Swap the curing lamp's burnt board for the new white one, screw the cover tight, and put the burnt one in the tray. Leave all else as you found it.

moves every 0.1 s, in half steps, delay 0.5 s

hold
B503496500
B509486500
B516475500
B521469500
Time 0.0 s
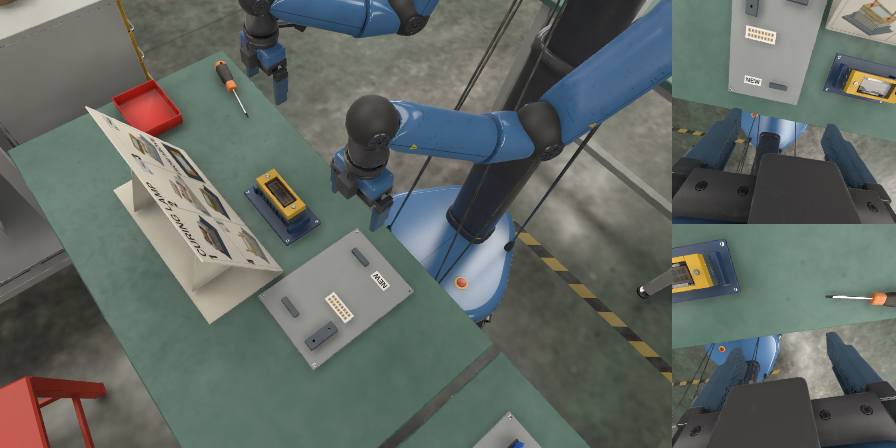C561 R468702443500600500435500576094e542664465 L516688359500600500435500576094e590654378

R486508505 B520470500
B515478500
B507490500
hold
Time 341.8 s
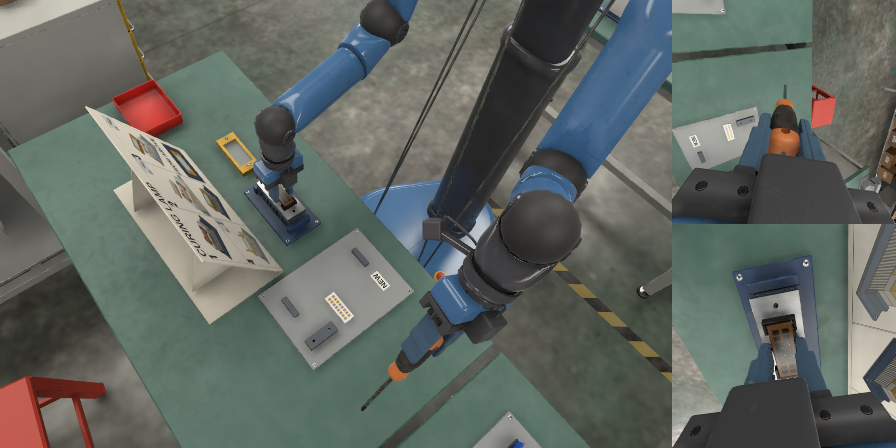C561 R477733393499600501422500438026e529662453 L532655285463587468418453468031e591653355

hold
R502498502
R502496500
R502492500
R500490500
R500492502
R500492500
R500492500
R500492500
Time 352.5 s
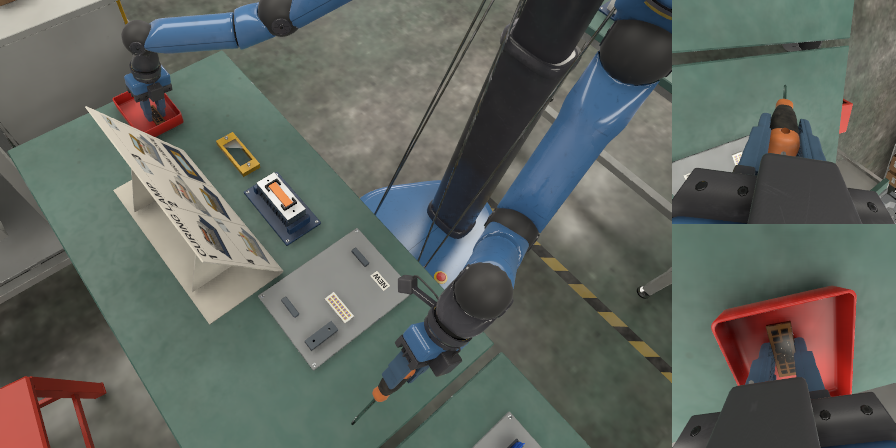C561 R390747459489599491423486438029e475673471 L532700285463587468418453468031e591698355

R504468502
R508448496
R517442489
R531448478
R544460468
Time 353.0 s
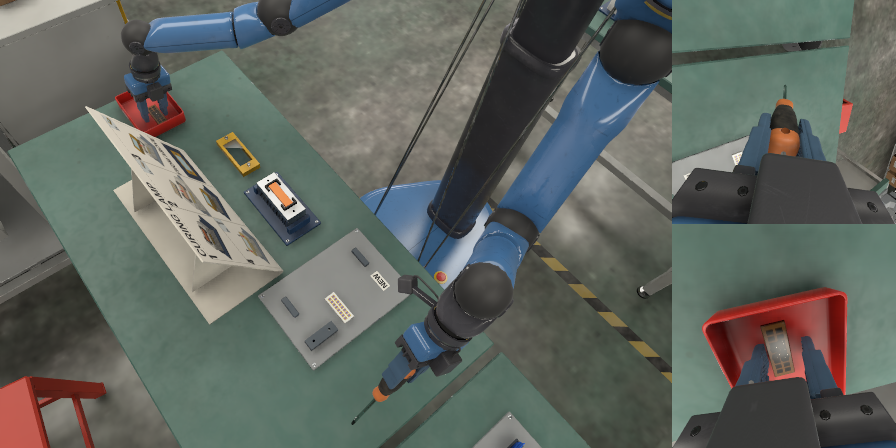C561 R391747459489599491422486438040e476674471 L532700285463587468418453468031e591698355

R556470459
R564476454
R569480450
R571482446
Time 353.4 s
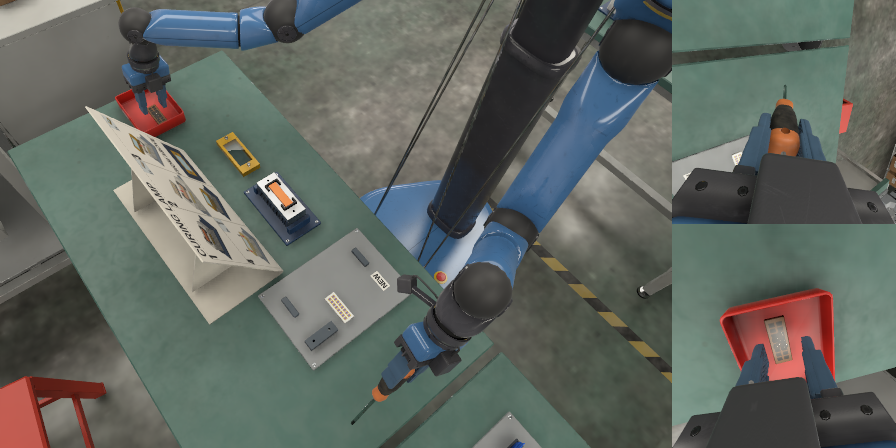C561 R393736457489599491423486438040e481681470 L532699285463587468418453468031e591698355

R569486442
R567490440500500498500
R563496436
R558500433
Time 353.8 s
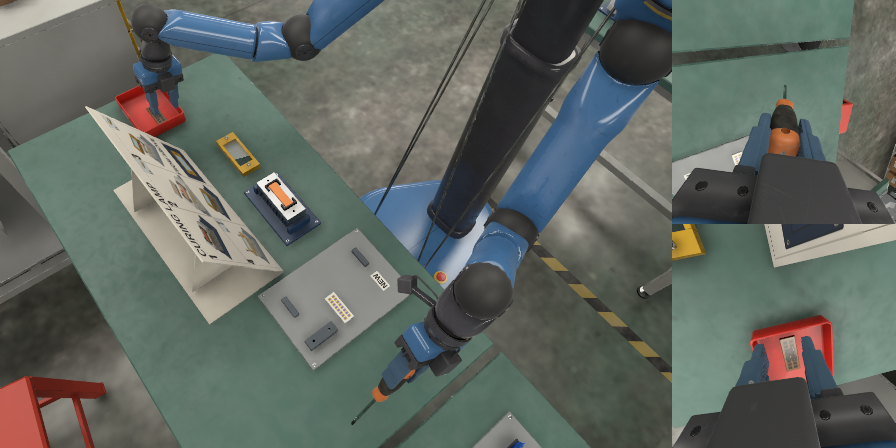C561 R406730448488599491423486438040e491691466 L532700285463587468418453468031e591698355

R558498431
R558498431
R558498433
R559498435
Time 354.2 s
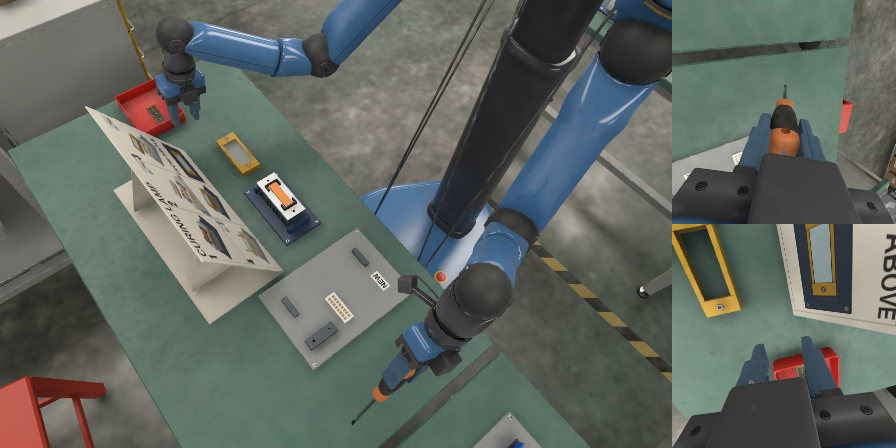C561 R421727436488599492422486439040e501697462 L532699285463587468418453468031e591698355

R559500435
R558502433
R556500433
R556500433
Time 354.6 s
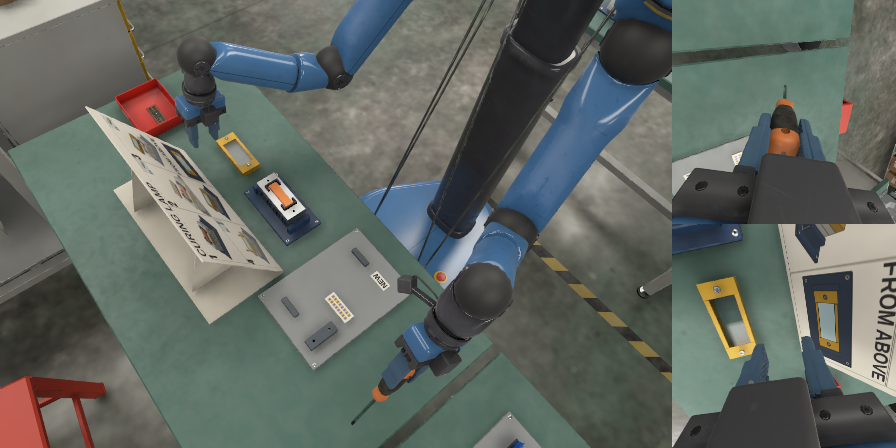C561 R434727420489599492422486439040e508700456 L532700285463587468418453468031e591698355

R559500435
R561500435
R561500435
R560500433
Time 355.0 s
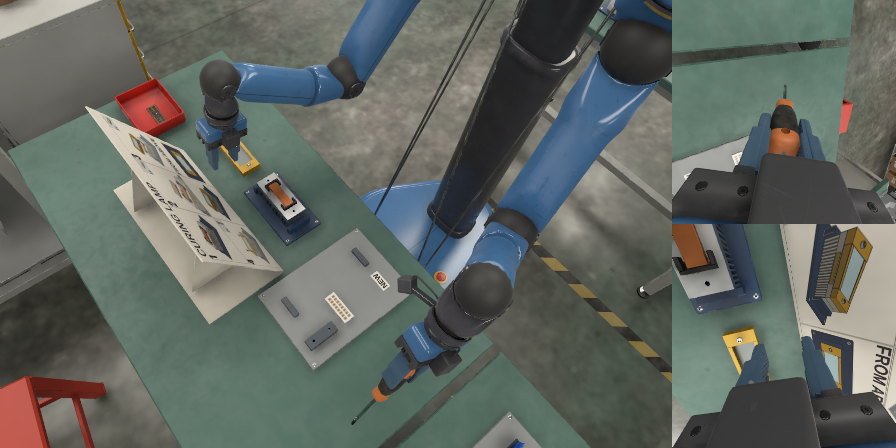C561 R447727405489599492422486439040e514702451 L532699285463587468418453468031e591698355

R556498433
R554498433
R557500435
R557502435
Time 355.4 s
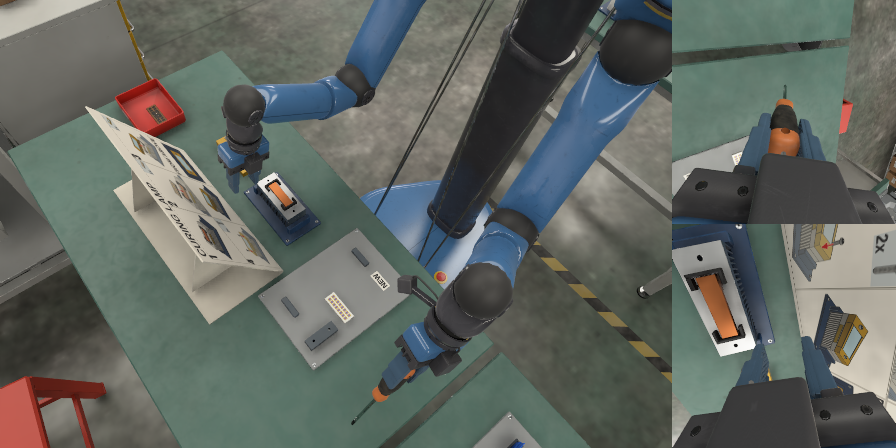C561 R460727391489599492422486438040e519702446 L532700285463587468418453468031e591698355

R557506435500500498500
R556510433502500498500
R558514433504500496500
R559520435504500494500
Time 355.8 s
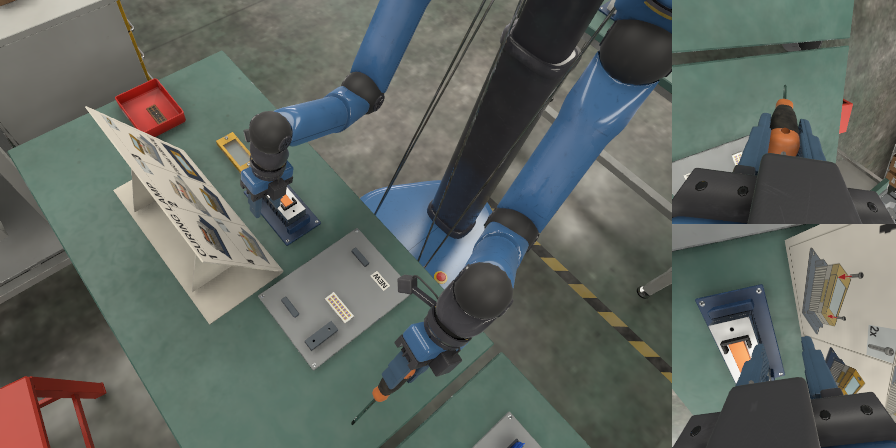C561 R472727376489599492422486438040e523700439 L532700285463587468418453468031e591698355

R557526437504498494500
R557528437504498494500
R555526439504500494500
R551526439504500494500
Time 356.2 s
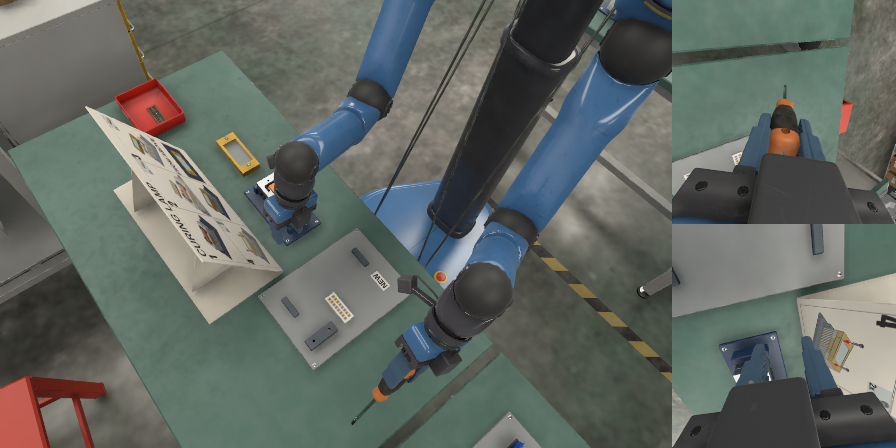C561 R485729361490599493422488438040e526697430 L532699285463587468418453468031e591698355

R549526441504498496500
R549522447502498496500
R540518458502500496500
R526514471502500496500
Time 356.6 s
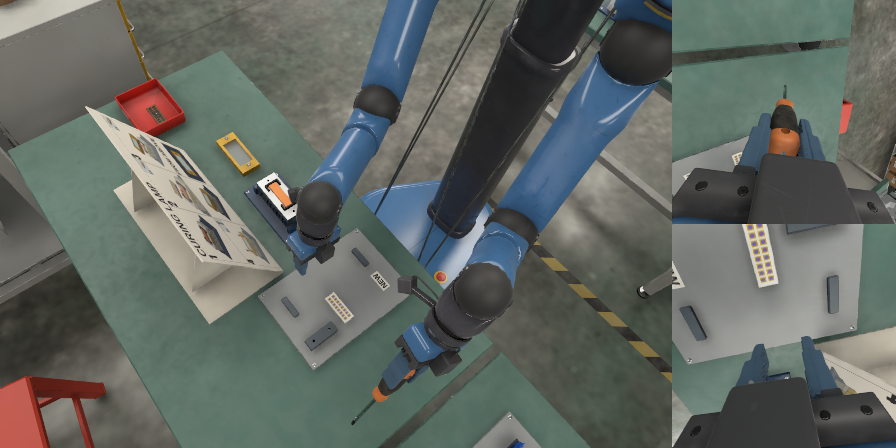C561 R498735346495600497422494438040e529690420 L532700285463587468418453468031e591698355

R513506485
R504500496
hold
hold
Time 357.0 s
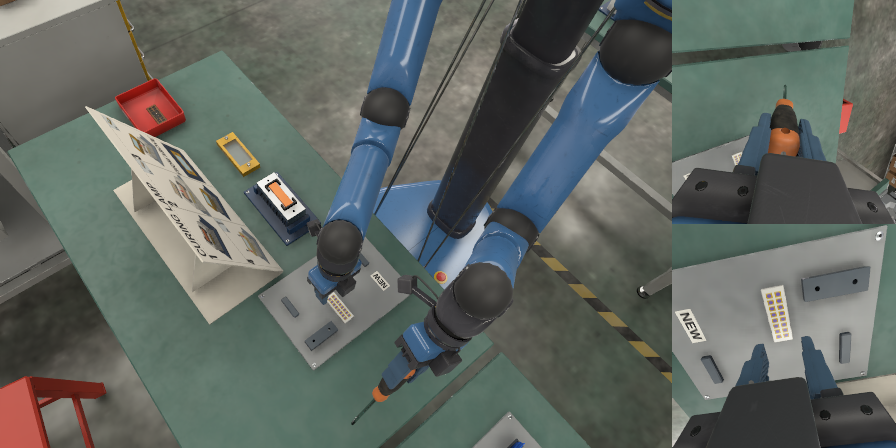C561 R509740334498600500422499437040e532681410 L532700285463587468418453468031e591698355

R500500500500500500497
R500504500
R498508500
R498510500
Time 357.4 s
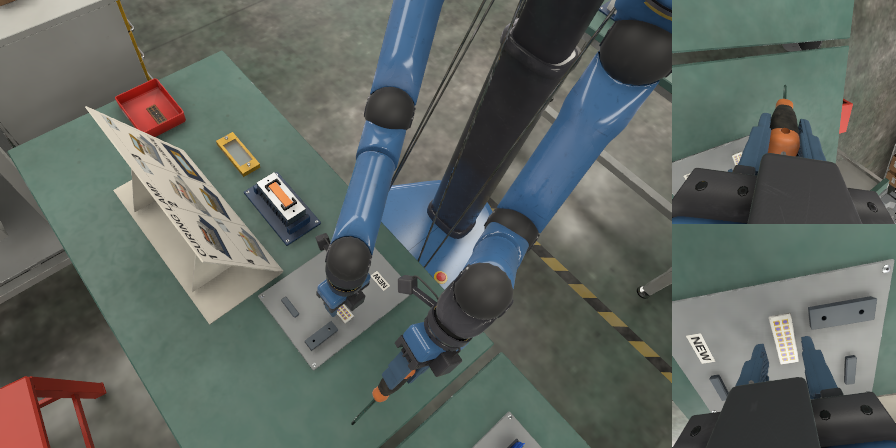C561 R511742331500600501422501437040e532678408 L532700285463587468418453468031e591698355

R500510502
R500510502
R500512502
R500510502
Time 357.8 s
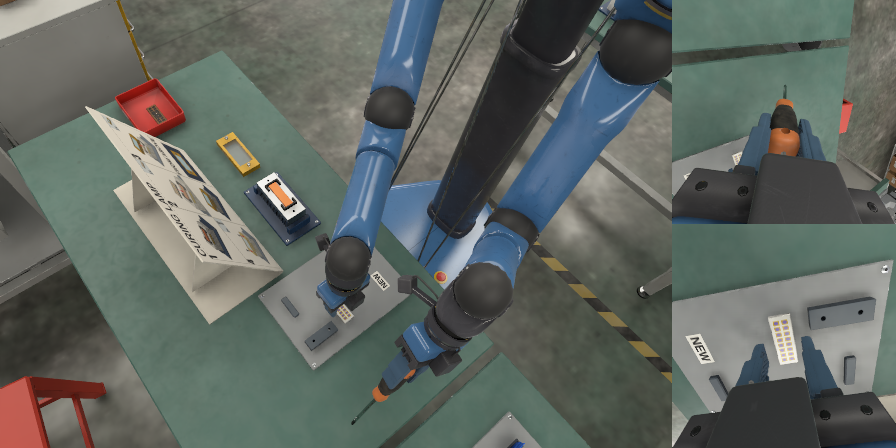C561 R511742331500600501422500437039e532678408 L532700285463587468418453468031e591698355

R500508502500500500497
R500506500
R500504500
hold
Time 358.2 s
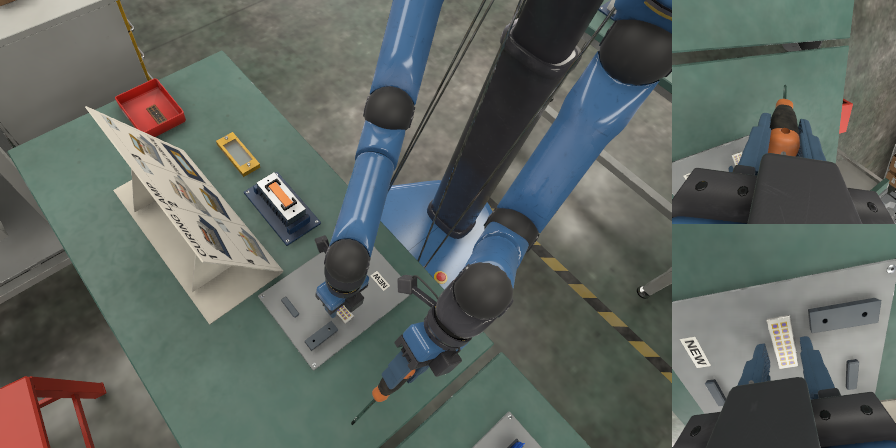C561 R511745331500600501422500437037e532678408 L532700285463587468418453468031e591698355

R502504502
hold
hold
R500500500
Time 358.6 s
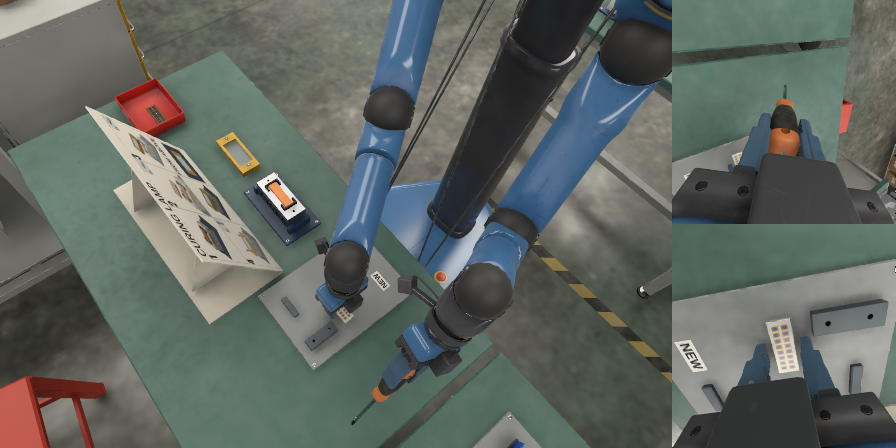C561 R511747331500600501422501437035e531678407 L532700285463587468418453468031e591698355

hold
hold
hold
hold
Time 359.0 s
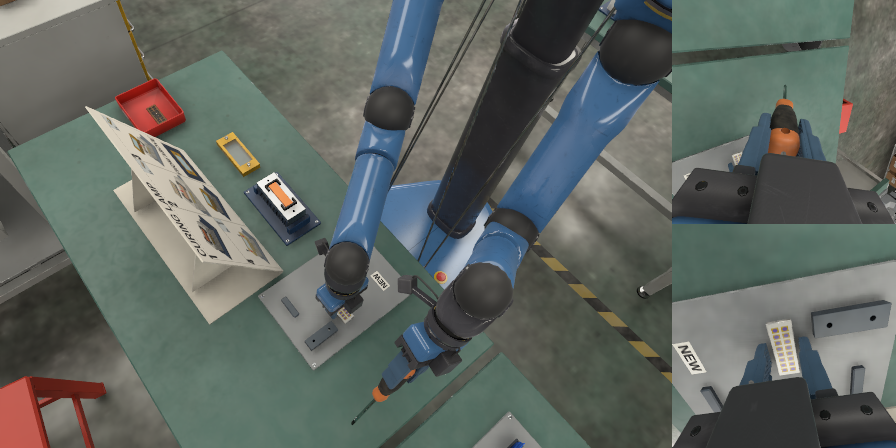C561 R511748331500600501422501437034e532678408 L532700285463587468418453468031e591698355

R500498500500500500497
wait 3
R500500500500500500497
hold
R500500502498500500497
hold
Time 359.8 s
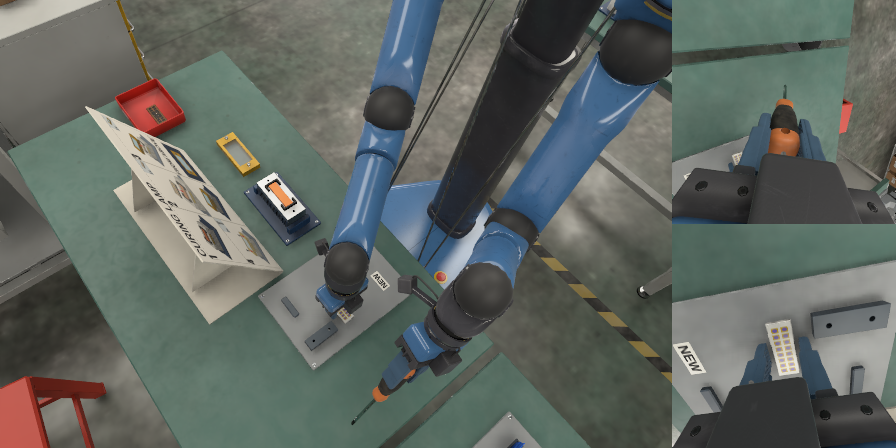C561 R511748331500600501422501437032e531677407 L532700285463587468418453468031e591698355

R500498502500500500497
hold
R500500500500500500497
hold
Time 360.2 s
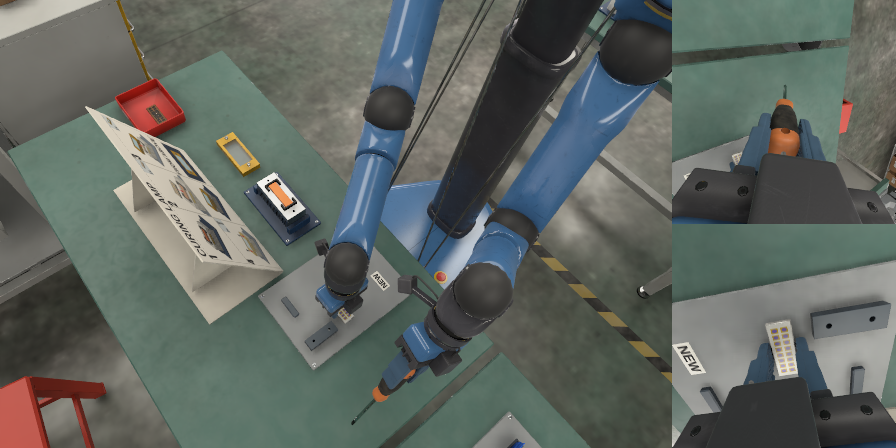C561 R511748331500600501422501437026e531678408 L532700285463587468418453468031e591698355

hold
R500496500500500500497 L502496502
R500488500e500488498 L500488502e500490500
R502476500e500474498 L500476500e500476500
R502464500e500464498 L500464500e500466500
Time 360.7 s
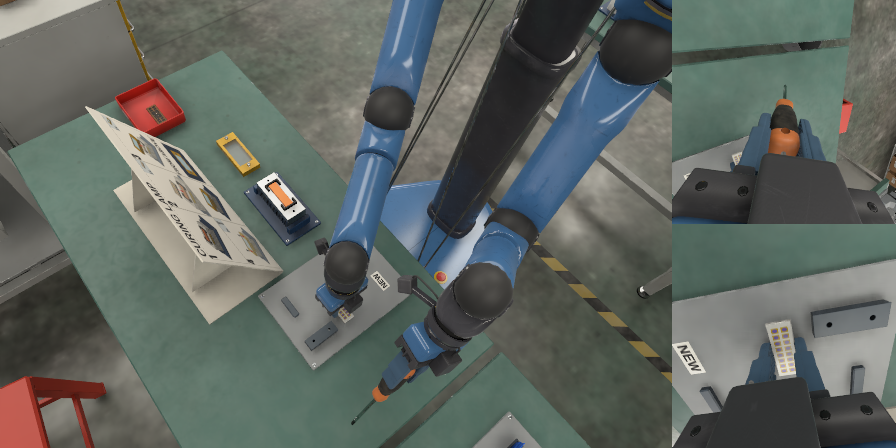C561 R511748331500600501422500437025e532678408 L532700285463587468418453468031e591698355

R500456502e500462500 L502456502e500460498
R500448502e500460502 L502448502e498456496
R500450502e500458500 L500448500e498454496
R500452500e500456500 L500452500e498456498
R500456500e500456498 L500456500e500458500
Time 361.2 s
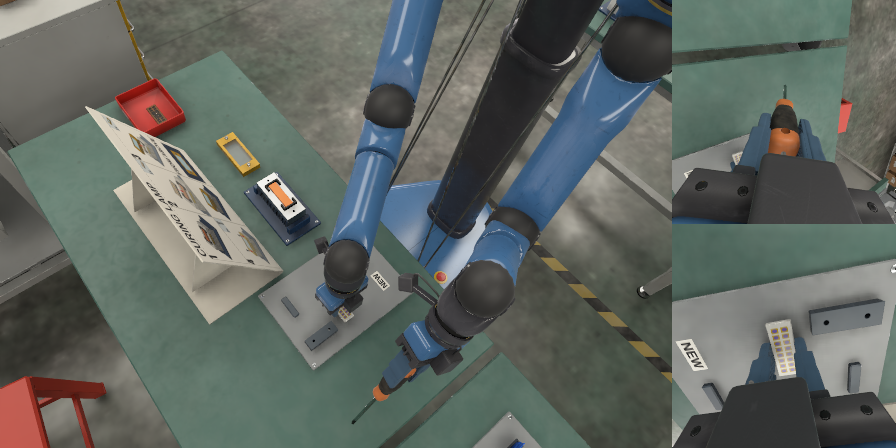C561 R511744331500600501422500437025e532674408 L532696285463587468418453468031e591694355

R500458500e500456498 L500458500e500458500
R500458500e500458500 L500458502e500458500
R500458500e500460500 L500458502e500460500
R502458502e500460500 L500458502e500460500
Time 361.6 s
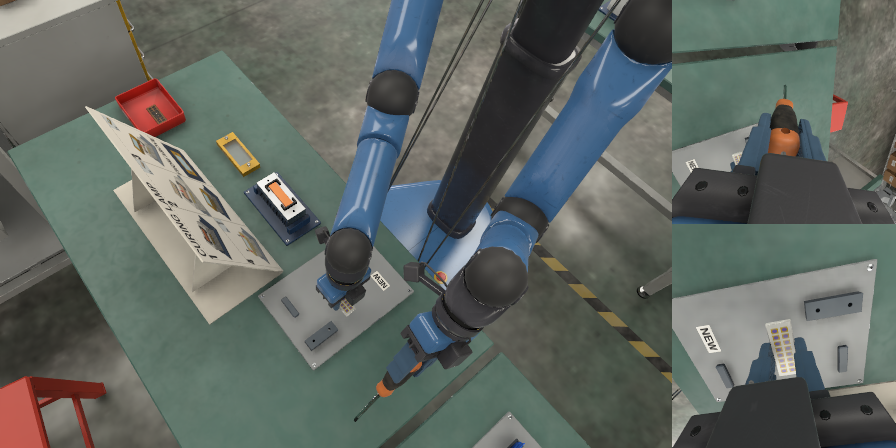C561 R511733331500600501422500437025e532664408 L532685285463587468418453468031e590684354

R502458502e500458500 L500458500e500458500
R500456500e500456500 L502456500e500458500
R500456500e500458498 L502456502e500458500
R500458502e500458500 L500458502e500460500
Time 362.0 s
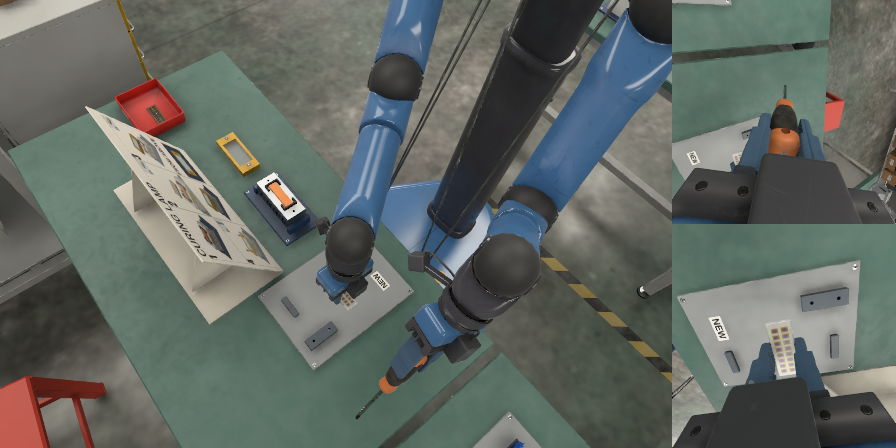C561 R511724331500600501422500437025e532655408 L532676285463587468418453468031e590674354

R500460502e500458500 L500458500e500458500
R500460500e500456498 L500458500e500458500
R500464500e500456498 L500462502e502460502
R500472500e500460498 L500472502e504466506
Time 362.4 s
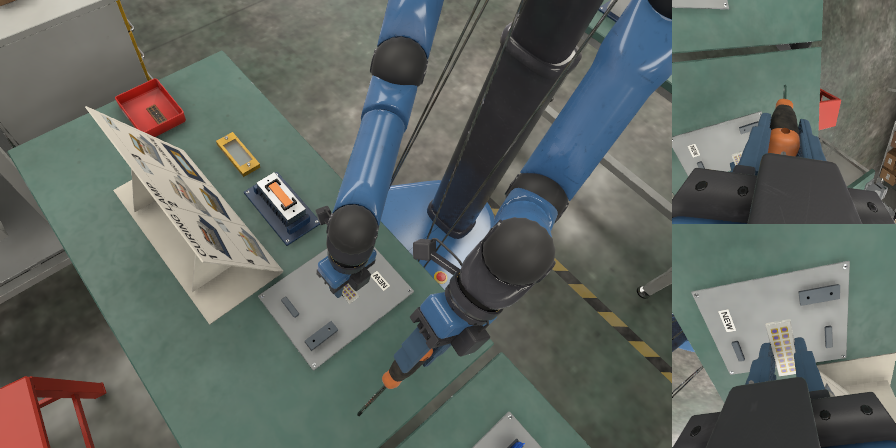C561 R511714331500600501422500437025e532646408 L532666285463587468418453468031e590665354

R500484500e500476498 L500484500e502480504
hold
hold
R500498500
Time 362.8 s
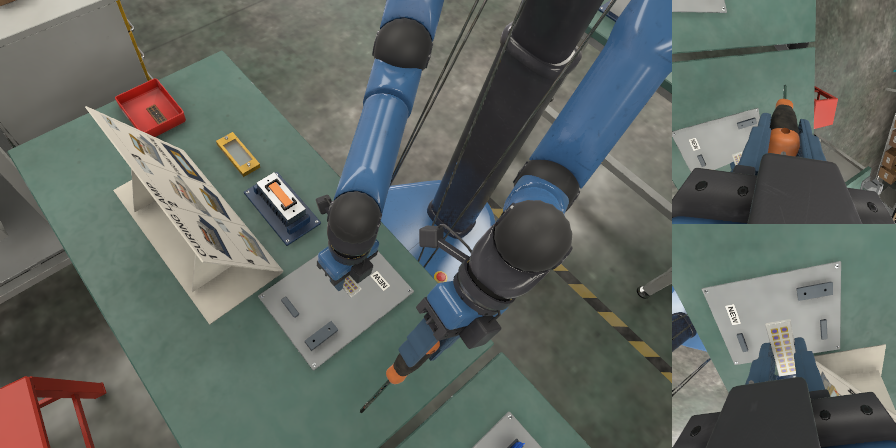C561 R511705331500600501422500437025e532636408 L532657285463587468418453468031e590656355

hold
hold
R495502514
R486506529 L502498502
